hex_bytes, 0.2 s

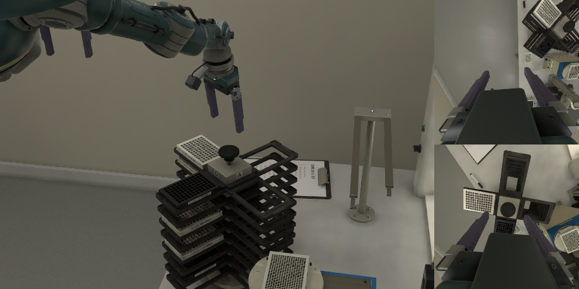R -9 687 1196, 8 99 13, 65 5 -76, 80. L -346 487 1180, 0 100 0, 97 0 -22, 80. Camera 1955, -3 53 85, 100 5 0

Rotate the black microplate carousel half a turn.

7E78078F38008008000008018008F4800800800000
